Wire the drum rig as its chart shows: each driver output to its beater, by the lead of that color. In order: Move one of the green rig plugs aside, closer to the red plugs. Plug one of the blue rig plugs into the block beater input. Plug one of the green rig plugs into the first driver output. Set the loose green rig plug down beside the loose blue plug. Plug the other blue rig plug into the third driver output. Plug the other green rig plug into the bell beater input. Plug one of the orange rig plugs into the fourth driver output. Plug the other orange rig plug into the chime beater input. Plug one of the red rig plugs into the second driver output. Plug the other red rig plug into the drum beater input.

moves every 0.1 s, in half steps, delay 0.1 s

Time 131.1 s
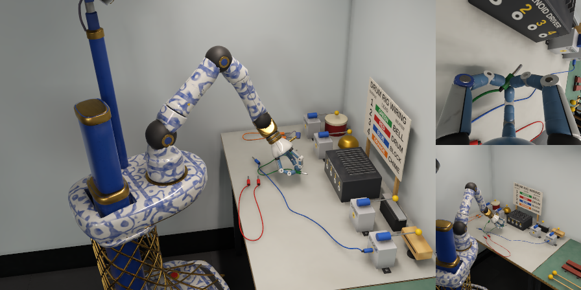C532 R559781645553575460478466409011t500485633i510506632m489509633e487664658

R512502519500464500500
R512504516500464500500
R512504516501464499500t500502499i499500499m502498498
R512506516501464499500
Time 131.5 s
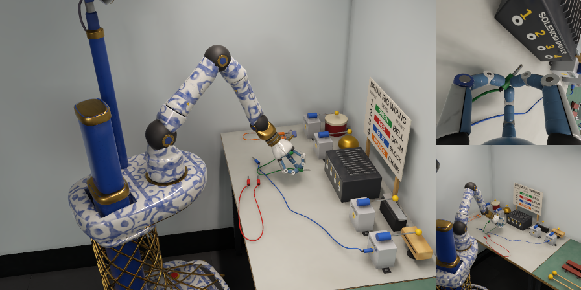C532 R562782650563574477506466406012t500485633i510506632m488509633e486663658

R513506515501464499500
R513506515501466499500i499499500
R514506512501468499500
R511506509501476499500t500503499m502497498
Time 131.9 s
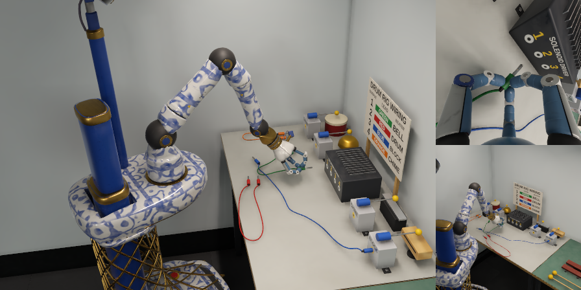C532 R565783653567574491526466410011t500485633i510506631m489509632e490663650

R510504505501484499500m503497498
R507502502501490499500t500502499
Rm502498499
Rt500501499i501500500m501498499
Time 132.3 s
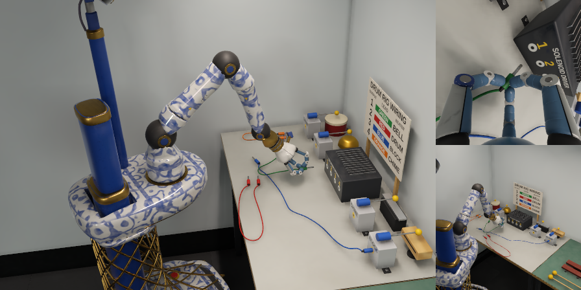C532 R567784655568573500537465414010t500485633i509505631m489509633e493664644

Ri501501501
R500500500
Rm500498499
hold
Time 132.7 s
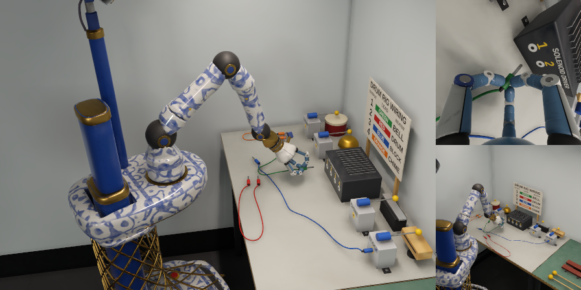C532 R567784655568573501538466414011t500485633i510506632m489509633e493664643

Ri501500500
hold
hold
R535502506499496501500i499500499m502498498
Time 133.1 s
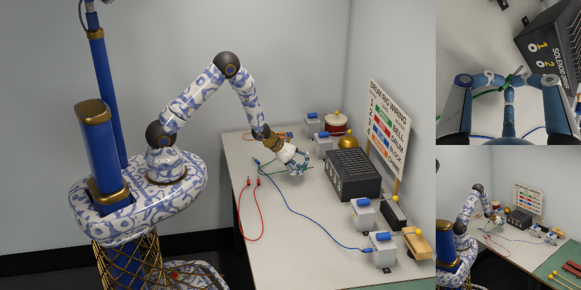C532 R567784655568573501538466414012t500485633i511506632m488509633e493664643

R566502510500494503500t500502499m503498498
R563502510i498499499
R538500506
R520498504
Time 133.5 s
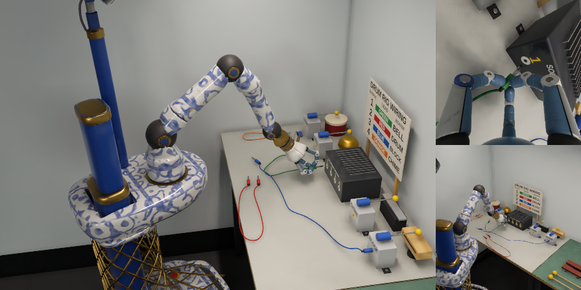C532 R578784656567574502540466415011t500485633i510506631m489509632e496667644

R514500501
R511502498
R510506496i500500501
R510502499i501500501
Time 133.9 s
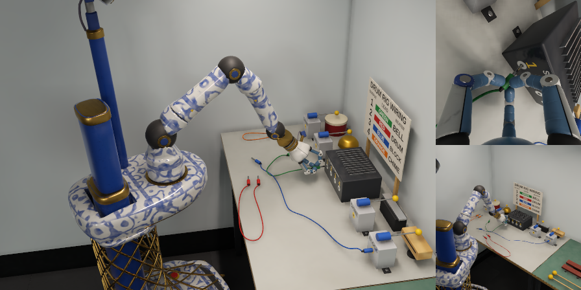C532 R580785657567574503540466415011t500485633i509505631m489509632e497669644

R510498502m502498499
Rt500501499m501498499
hold
Ri501501500
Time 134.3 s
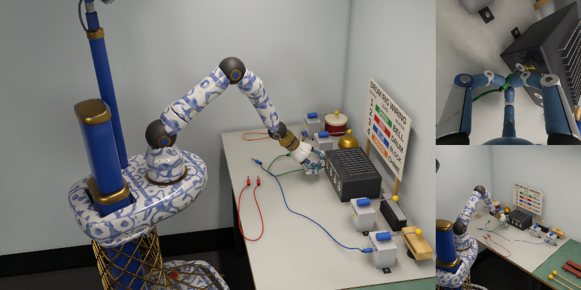C532 R582785657567574503540466415011t500485633i510505632m488509633e498670645

hold
R501500501m501498499
R506500500m502498499
R508500500i499500500
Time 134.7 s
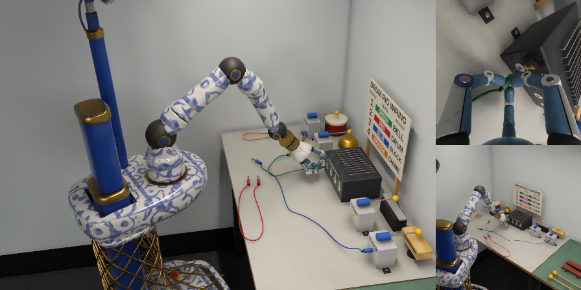C532 R582785657567574503540466415012t500485633i511506632m488509633e498670645

Rt500501500m501499500
Rt500499500i501500500m499500500
Rt500498500i502501500m499501500
Rt500497500i503501500m498501500
Rt500497500i503502500m497502500
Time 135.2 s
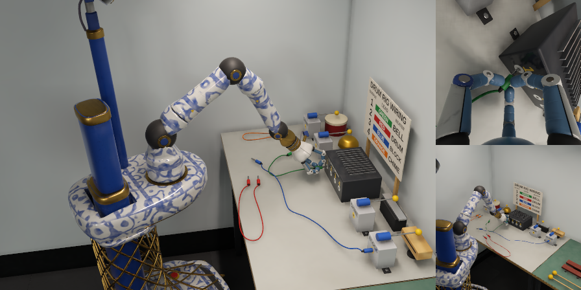C532 R583785657568574503540466415014t500484633i511506632m488509633e498670645

Ri502501500
Ri503502501m498500500
R500500500500500497500t500499500i504502501m498500500
R499502499499498484500t500499500m498500500
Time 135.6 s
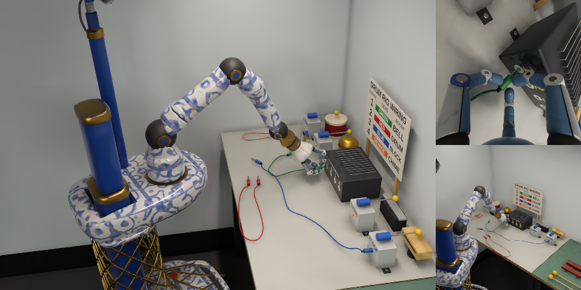C532 R583785657568574503540466415019t500481633i514508632m485510633e498670645

R499504499503496470500t500498500m498500500
R497506500503494462500t500497500i503502500m497501500
R496506501505494461500
R494508503505494461500
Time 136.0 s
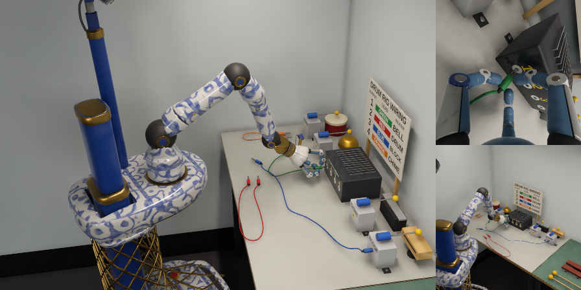C532 R583785657581558505535459416025t500479633i518510632m482511633e501674640

R494506500503494462500
R496504498503494470500
R496502498502496482500
hold
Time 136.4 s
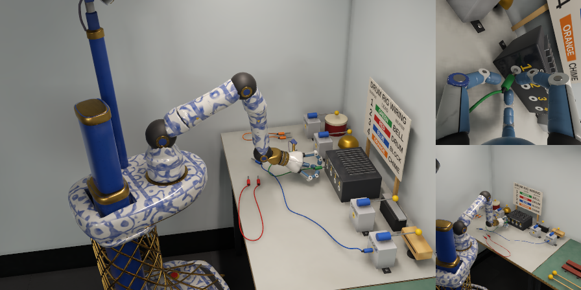C532 R582786657592538510528454416028t500478633i519511632m481511633e507683640

hold
hold
R497504500
R494506500t500501500m500499500
R490506498i499499500m501499500
